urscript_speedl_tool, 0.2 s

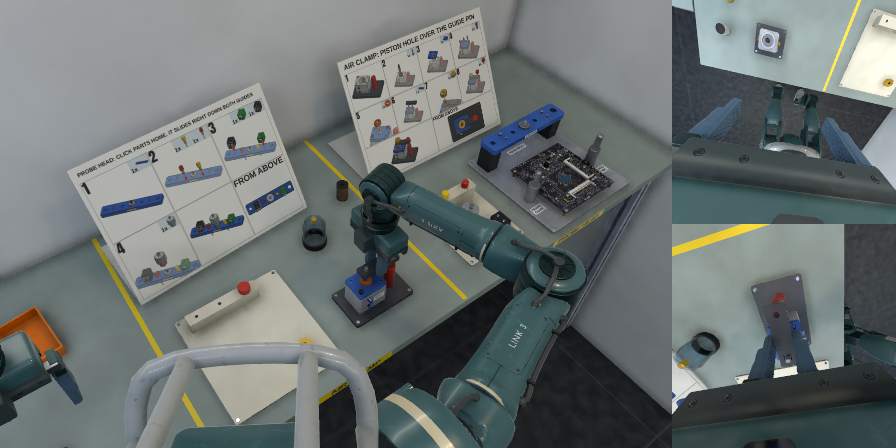R 77 903 681, 0 100 0, 57 0 -82, 24. L -359 659 271, 0 100 0, 82 0 57, 110. Base. Camera 1860, 0 76 65, 100 0 0

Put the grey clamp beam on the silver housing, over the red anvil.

speedl(in_tool([0.001, 0.000, 0.018, 0.00, 0.00, 0.00]), a=5) # right
rq_move(255) # right
speedl(in_tool([0.000, 0.000, 0.000, 0.00, 0.00, 0.00]), a=5) # left
rq_move(0) # left
set_base([0.000, 0.000, 0.00])
